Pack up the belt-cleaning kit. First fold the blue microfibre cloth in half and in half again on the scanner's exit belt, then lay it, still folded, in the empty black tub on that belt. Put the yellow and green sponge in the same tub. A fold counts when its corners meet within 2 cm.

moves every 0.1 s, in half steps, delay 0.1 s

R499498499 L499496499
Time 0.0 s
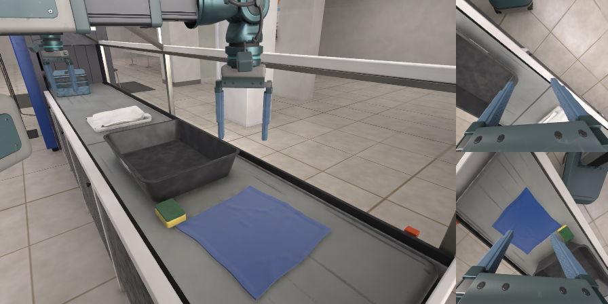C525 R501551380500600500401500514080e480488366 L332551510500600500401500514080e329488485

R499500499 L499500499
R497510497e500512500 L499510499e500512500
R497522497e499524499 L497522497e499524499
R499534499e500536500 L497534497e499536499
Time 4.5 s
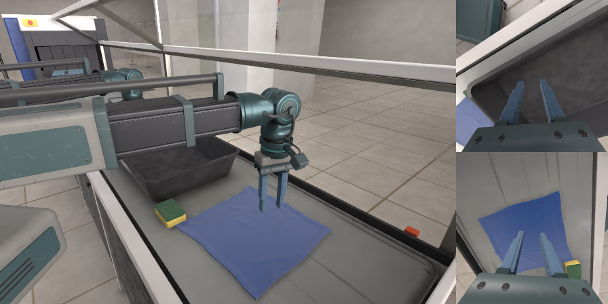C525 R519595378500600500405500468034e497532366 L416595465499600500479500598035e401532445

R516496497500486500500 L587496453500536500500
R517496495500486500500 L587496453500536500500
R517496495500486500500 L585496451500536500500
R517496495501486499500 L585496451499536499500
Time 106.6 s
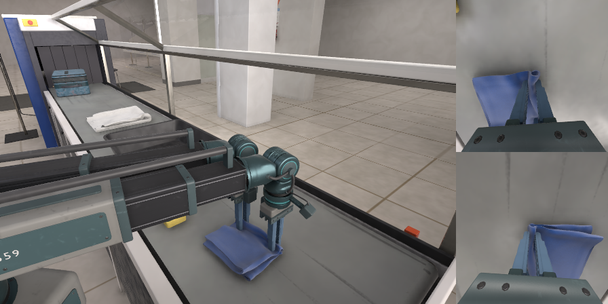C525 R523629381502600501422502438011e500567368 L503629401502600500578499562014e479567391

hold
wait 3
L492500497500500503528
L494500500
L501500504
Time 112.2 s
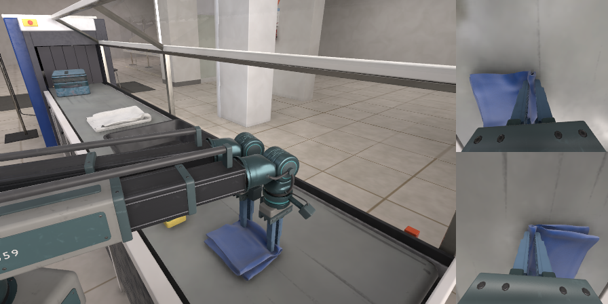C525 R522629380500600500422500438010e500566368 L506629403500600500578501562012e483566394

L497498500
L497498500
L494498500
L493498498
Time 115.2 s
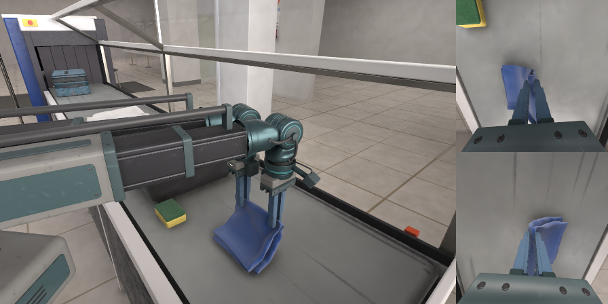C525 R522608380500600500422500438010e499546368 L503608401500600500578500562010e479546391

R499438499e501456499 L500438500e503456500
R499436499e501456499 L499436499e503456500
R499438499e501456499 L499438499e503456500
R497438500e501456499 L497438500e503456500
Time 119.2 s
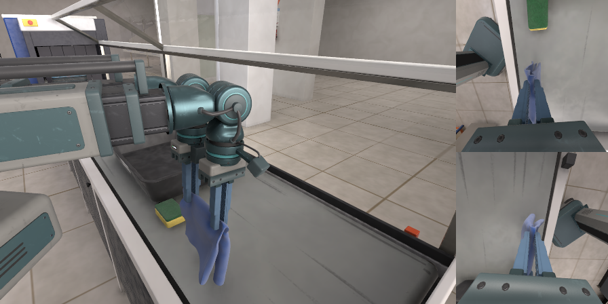C525 R488588354487599491423484438010e473525350 L471588377487599490577516562010e455525374

R495484497483500520500 L495484497484500522500
R495486497489500515500 L496486498489500515500
R496490498494500508500 L496490498494500508500
hold
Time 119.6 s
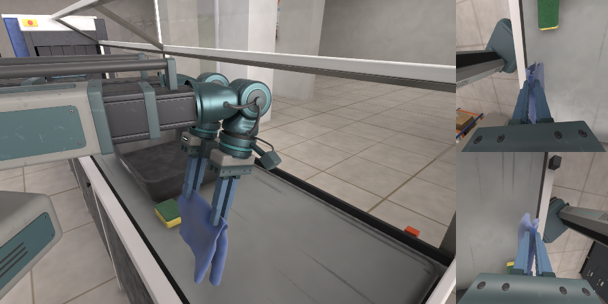C525 R488585354476595482425470440010e479525354 L471585377476595482575530560009e461525379

hold
hold
hold
hold
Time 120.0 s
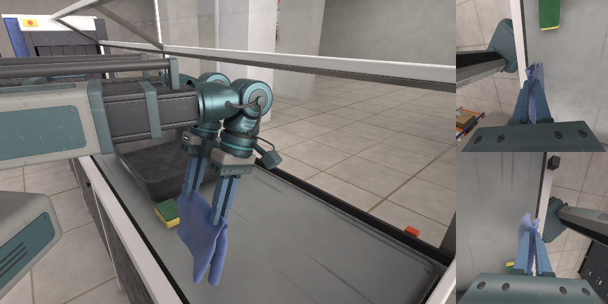C525 R488585354476595482426470441010e480525354 L471585377476595482574530560009e462525379

hold
hold
hold
R497504500e503508500 L499504499e503508500
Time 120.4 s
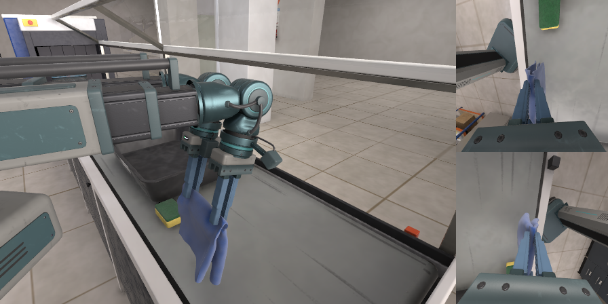C525 R488585354476595482426470441010e480525354 L471585377476595482574530560009e462525379

R497518500e503522500 L497518500e503522500
R499534499e503536500 L497534500e503536500
R499542499e501544499 L497544500e501544499
R499542499e503546500 L499542499e503546500
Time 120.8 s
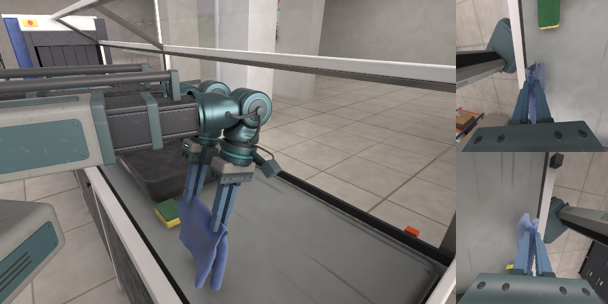C525 R488592354476595482426470441010e480532354 L471592377476595482574530560009e462532379

R497532500e503536500 L499532499e504536502
R497516500e503520500 L499516499e504520502
hold
hold
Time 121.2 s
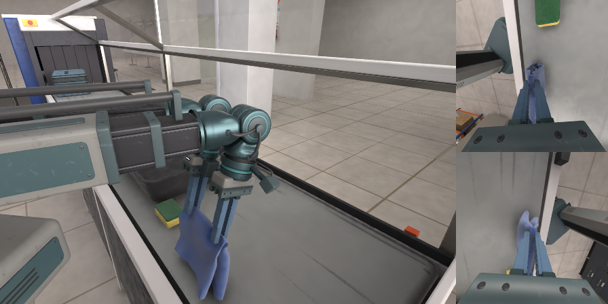C525 R488597354476595482426470441010e480537354 L471597377476595482574530559009e462537379

hold
L499496501
R508496506 L507496507
R530496522 L528496523
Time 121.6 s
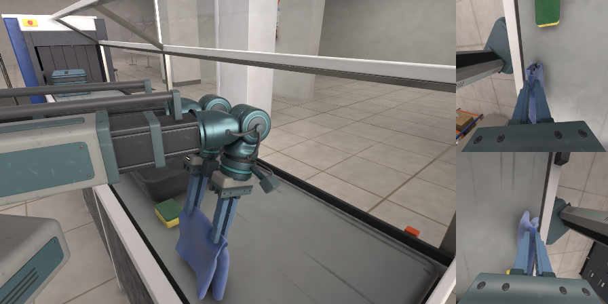C525 R488597355476595482426470441010e480537355 L471597377476595482574530560009e463537380

R543496534 L543496534
R541496531 L541496531
R524496519 L524496519
R508496506 L508496506
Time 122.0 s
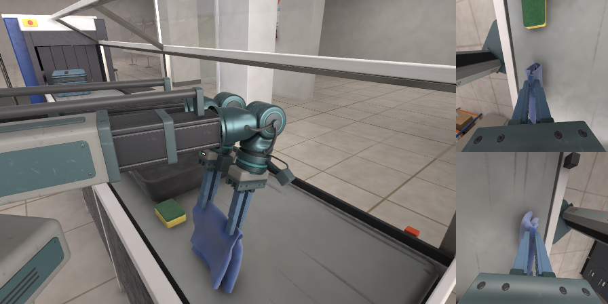C525 R496597360476595481426469441010e488537360 L479597383475595482574531559009e470537385

hold
hold
hold
hold
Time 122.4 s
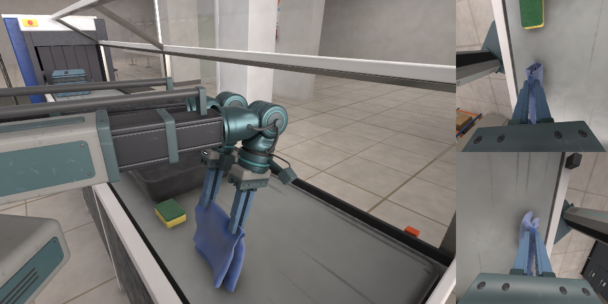C525 R497597361476595482426470441010e489537361 L480597383476595482574530559009e471537385

hold
hold
hold
R497500500 L499500499
R497514500e503518500 L499514499e504518502
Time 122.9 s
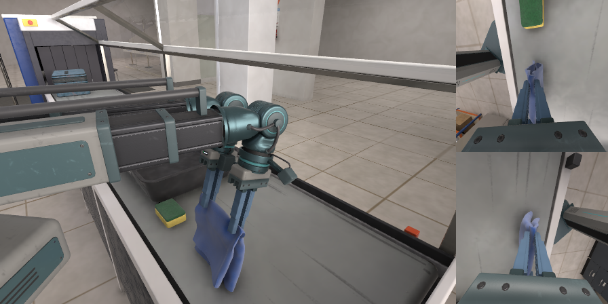C525 R497597361476595482426470441010e489537361 L480597383476595482574530559009e471537385

R499532499e503534500 L497532500e503534500
R500546500e501544499 L499546501e500544500
R500550500e500546497 L499550501e499546499
R497548500e499544499 L499548499e500544497
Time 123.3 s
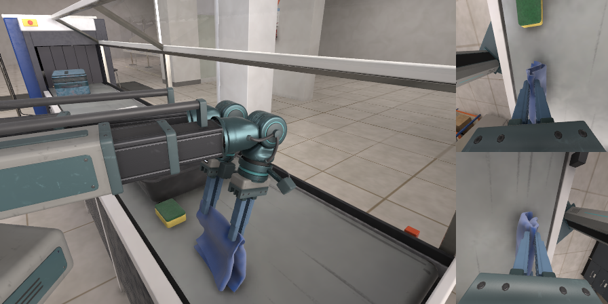C525 R497605361476595482425470440010e489546361 L480605384476595482575530560009e471546385

R496540498e504544502 L499540499e504544502
R499522499e505528503 L499522499e505528503
L497504500
hold
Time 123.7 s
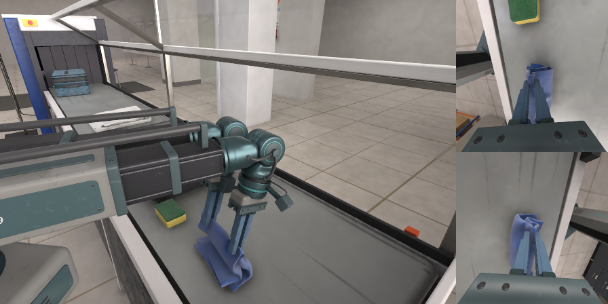C525 R497612361476595482426470441010e489552361 L480612383476595482574530559009e471552385

hold
hold
R518496514 L518496514
R535496528 L537496526
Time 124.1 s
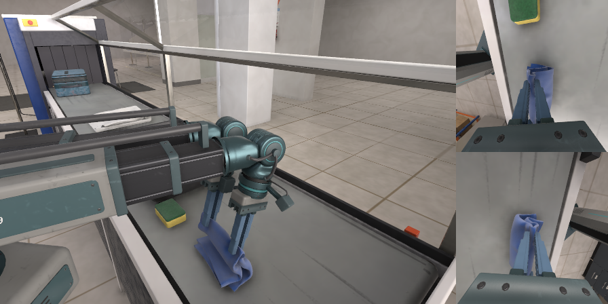C525 R497612361476595482426470441010e489552361 L480612383476595482574530560009e471552385

R545498535 L546498534
R542498532 L542498532
R532496525 L532496527
R522496518 L522496518
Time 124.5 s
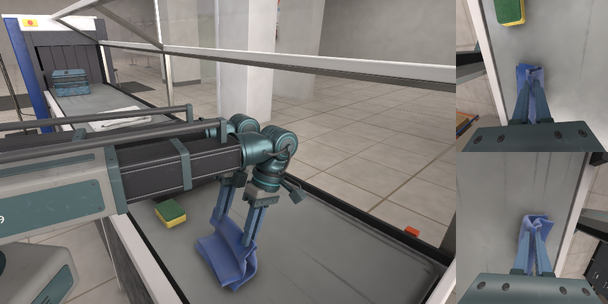C525 R506612367476595481426469441010e498552367 L489612390476595482574530559009e480552392

L509496508
R501496501
hold
hold
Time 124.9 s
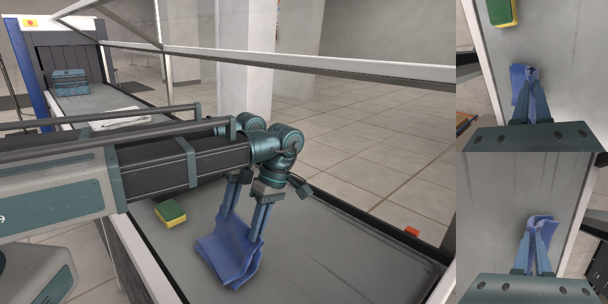C525 R509612370476595482426470441010e501552369 L492612393476595482574530560009e483552394

L499496499
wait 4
R499500499 L497500500
R499514499e504518499 L497514500e503518500
R499532499e501534499 L499532499e503534500
R499544499e501544499 L499544499e501544499
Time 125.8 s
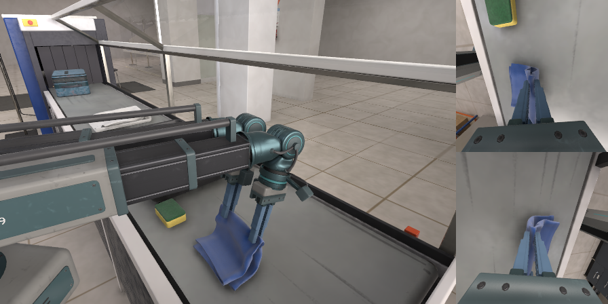C525 R509614370476595482426470441010e501554369 L492614393476595482574530559009e483554394

R497544500e501546499 L499544499e501546499
R497538500e503542500 L497538500e504542502
R499522499e503528500 L499522499e504528502
hold
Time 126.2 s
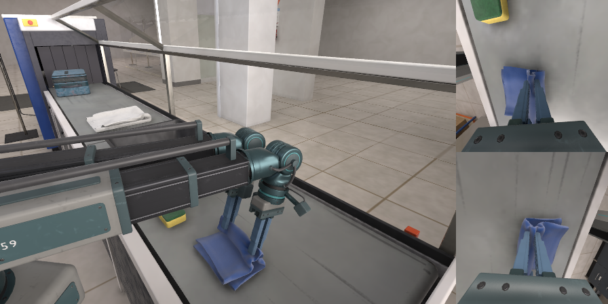C525 R509624370476595482426470441010e501565369 L492624392476595482574530559009e483565394

hold
hold
hold
R516502512505500493500 L518502514505500493500
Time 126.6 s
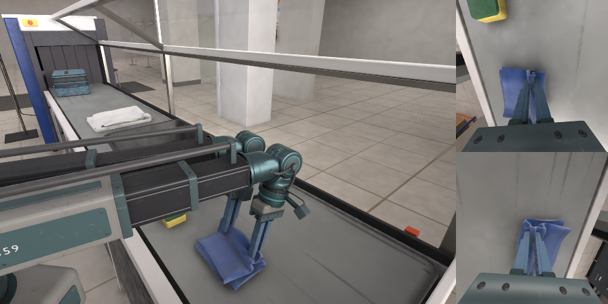C525 R509625370476595482426470441010e501564369 L492625392476595482574530559009e483564394

R535508528511500485500 L535508528511500485500
R545510535514500482500 L545508535514500482500
R542506532514500482500 L542506532514500482500
R534502526512500484500 L534502526511500485500
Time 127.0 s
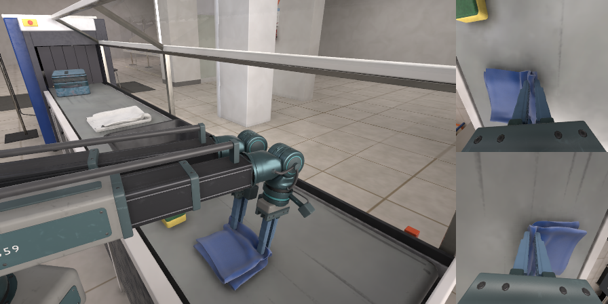C525 R517627376486599490423483439009e503565371 L500627399487599490577517561009e485565395

R523500517508500488500 L522500518509500489500
R512498508505500493500 L511498509506500492500
hold
hold
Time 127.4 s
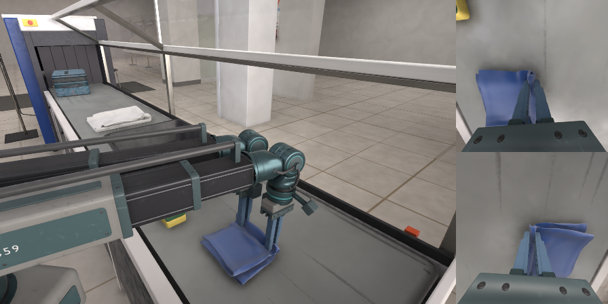C525 R521627379491599494422489438009e503565371 L504627402492599494578510562010e485565395

hold
R501496501503500497524 L501496501501500499524
R503496503503500495500 L504496502503500497500
R505498506506500492500 L507498505506500492500
R508498506508500491500 L508498506508500491500
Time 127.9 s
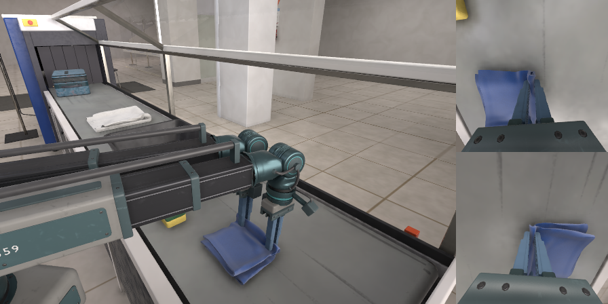C525 R521627379494600495422492438009e502565370 L505627402493600495578508562023e485565395

R507496505508500491500 L505496506508500491500
R504496504506500492500 L504496504506500492500
L501496501503500495500
hold
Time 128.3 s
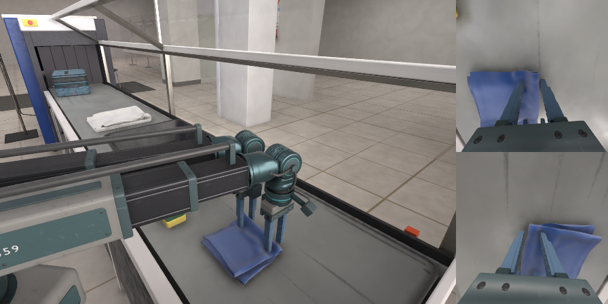C525 R523628380499600500422499438034e501565369 L506628403499600500578501562034e483565393

R500496500
hold
R500494500 L500494500
R499484499e500488500 L500484500e501488499
R499470499e499474499 L499470499e501474499
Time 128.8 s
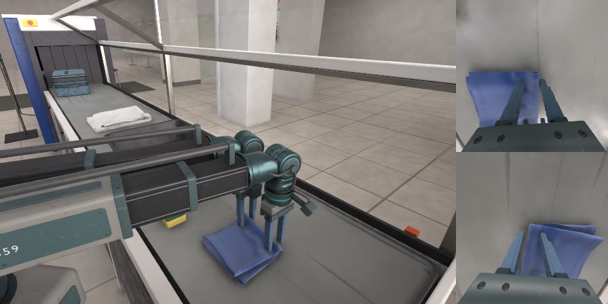C525 R523627381500600500422500438033e501564369 L506627403500600500578500562034e483564393

R499458499e499462499 L497458500e500462500
R497456500e500462500 L497456500e500462500
R497468500e500472500 L499468499e501472499
hold
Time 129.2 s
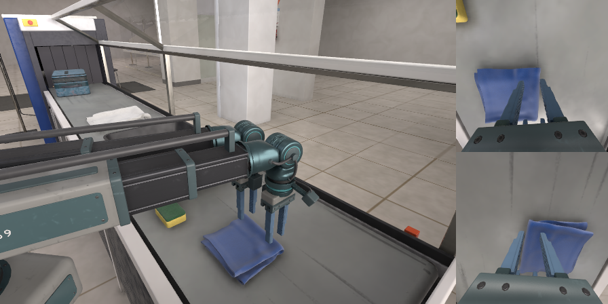C525 R523619381500600500422500438033e500556369 L506619403500600500578500562034e483556393

L499496499
hold
hold
R470494478 L470494478
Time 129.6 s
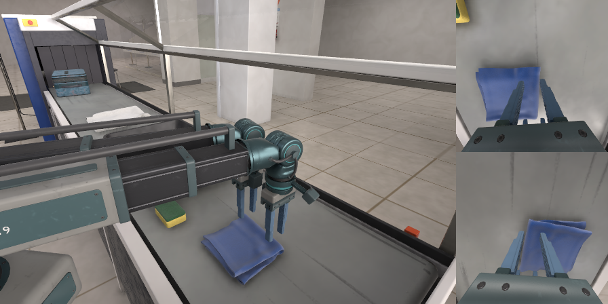C525 R523620381500600500422500438033e500556369 L506619403500600500578500562034e483556393

R442494458 L442494458
R427494447 L427494447
R430496447 L428496449
R431498449 L431498449
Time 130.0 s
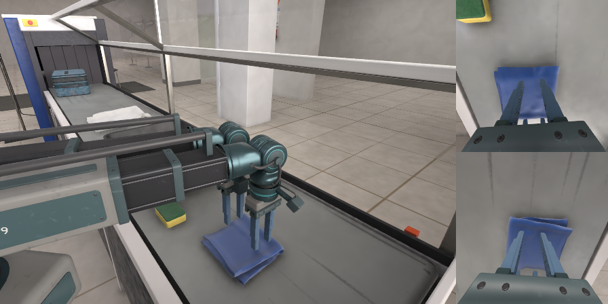C525 R510619371500600500422500438033e487556359 L493619394500600500578500562034e469556384

R434496452 L434498452
R447496461 L447496461
R463496474 L463496474
R481496487 L481498487
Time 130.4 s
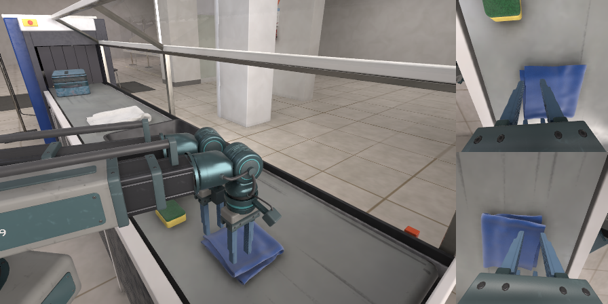C525 R499619363500600500422500438033e477556353 L482619386500600500578499562034e459556377

hold
hold
L499496499
R497496500 L499496499500500500506
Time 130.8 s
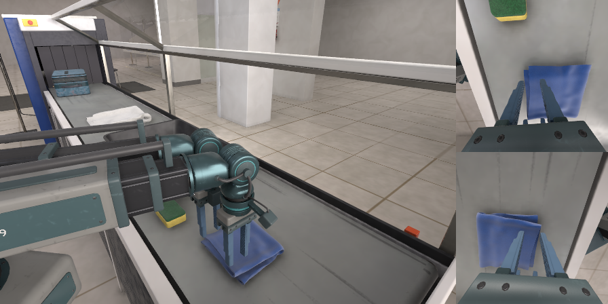C525 R498619362500600500422500438033e475556351 L481619385500600500578500562034e457556376

R495496497507500505500 L496496498
R493496495514502509500 L495496497500502500500
R492494494516504512500 L493496495500504500500
R490492495516504512500 L493496495500504500500
hold
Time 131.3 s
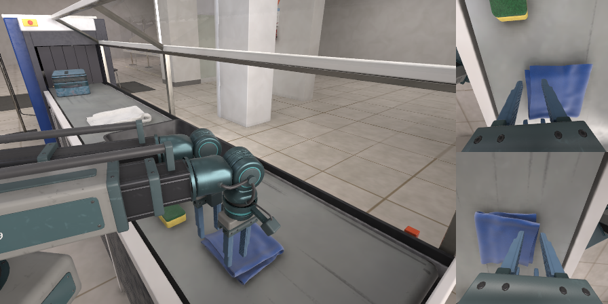C525 R497619361493599510421500439033e478556345 L480619384500600500579500561040e456556375

R497494500504500502500
hold
R499496499500500500500
hold
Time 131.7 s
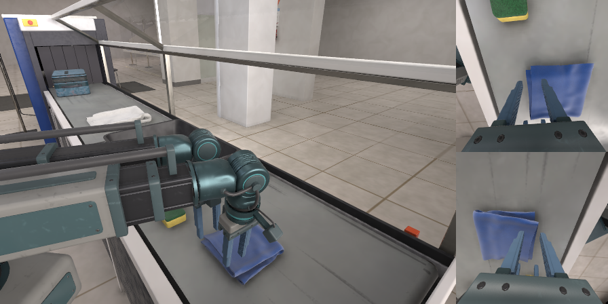C525 R496619361491599513420501440033e478556344 L480619384500600500580500560040e456556375

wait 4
R499496501
hold
hold
hold
R497502500 L499502499
R497514500e500518500 L499514499e500518500
R499530499e500532500 L497530500e500532500
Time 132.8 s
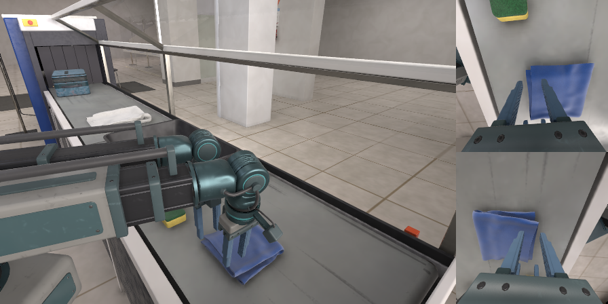C525 R496619362491599513420500440033e478557345 L480620384500600500580500560040e456557375

R499538499e503542500 L497538500e500542500
R499536499e503540500 L499536501e500540500
R497522500e501526501 L500522500e500526500
hold
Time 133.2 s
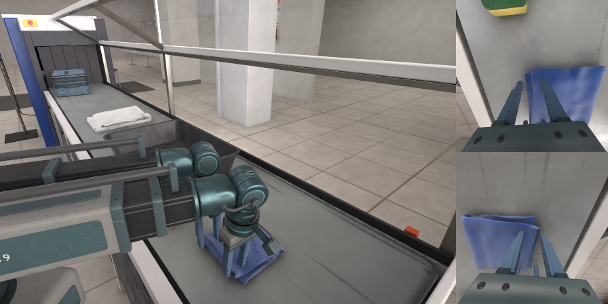C525 R496628361491599513420500440033e478566344 L480628384500600500580500560039e456566375

hold
R500496500
hold
hold
R499498499500500500494 L499498499500500500494
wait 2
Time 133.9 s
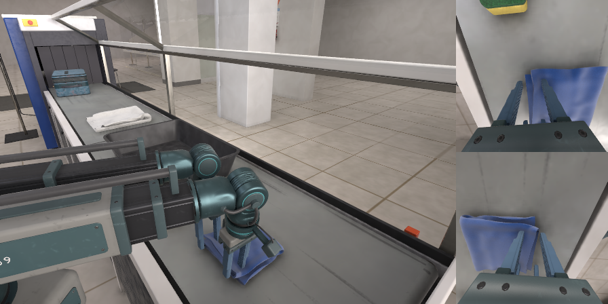C525 R496628361491599513420500440033e478566344 L480628384500600500580500560040e456566375

hold
R497498500500500500494
L497498500500500500494
R497496500500500500494
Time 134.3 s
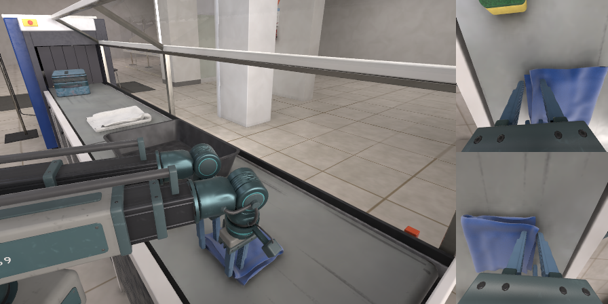C525 R496628361491599513420501440022e478566344 L480629384500600500580499560029e456566375

L496496498500500500494
R499496499500500500494
L496496498499500501494
R499498499500500500497
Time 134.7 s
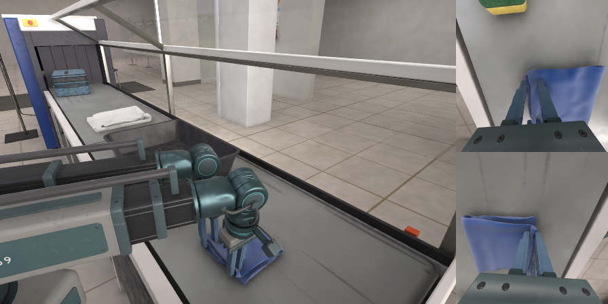C525 R496628361491599513420501440011e478566344 L480628384501600501580499560018e456566375

L497498500500500500494
R499498499499500501497
L496496498500500500496
hold
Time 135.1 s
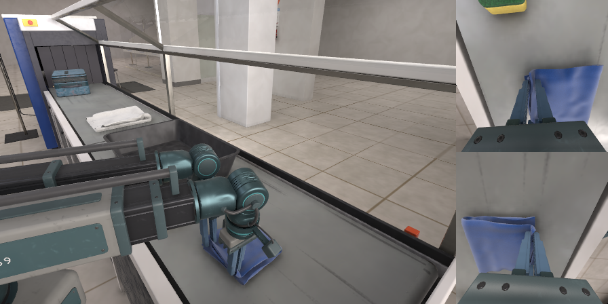C525 R496628361490599513420500440006e478566344 L480629384501600500580499560011e456566375

L496496498500500503497
hold
L496496498499500501497
hold
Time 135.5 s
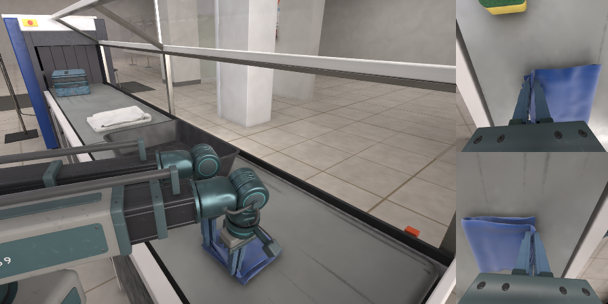C525 R496628361490599513420500440006e478566345 L480629384501600500580499560007e456566375

hold
R500496500 L497496500
hold
R501496501 L499496501
R503498503
R503498503 L500498503
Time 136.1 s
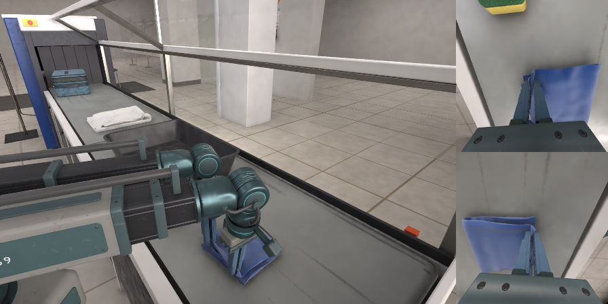C525 R497628362490599512420500440006e479566345 L480628384501600500580500560007e456566376

R503498503 L501498504
L503498503
R503498503 L503498503
R503498503 L501498504
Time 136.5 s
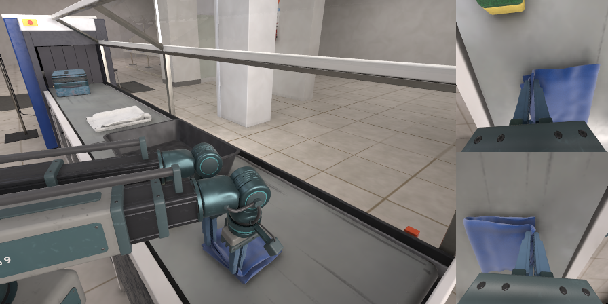C525 R497628362490599512420500440006e479566345 L481628385500600500580500560007e457566376

R503498503 L502498506
R503498503
R503498503 L504498504
R503498503
